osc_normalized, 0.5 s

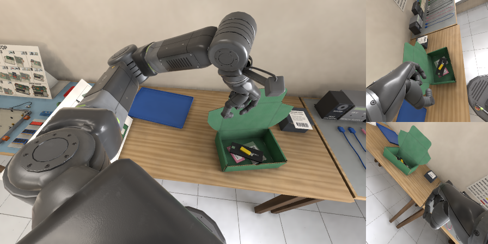R 401 -440 983, 14 16 -98, 63 75 21, 0, tips 16 41 106, 19 50 107, 7 45 63, -10 43 56, -22 41 51. L 371 114 1086, -19 8 -98, -89 41 21, 17, tips 17 -24 106, 17 -69 108, 6 -43 74, -10 -40 66, -21 -39 60. Base. Head 39 50. Camera 57 49 1415, 48 40 -78, 63 -78 -1

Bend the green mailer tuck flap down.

[-0.004, -0.007, -0.002, 0.004, -0.002, 0.000, 1.00, 0.000, 0.000, 0.000, 0.000, 0.000, 0.000, 0.000, 0.000, 0.000, 0.000, 0.000, 0.000, 0.000, 0.000, 0.000, -0.004, -0.008, 0.002, 0.004, -0.001, 0.000, 0.65, 0.000, 0.000, 0.000, 0.000, 0.000, 0.000, 0.000, 0.000, 0.000, 0.000, 0.000, 0.000, 0.000, 0.000, 0.000, 0.125, -0.729, 0.426, 0.000, 0.000]
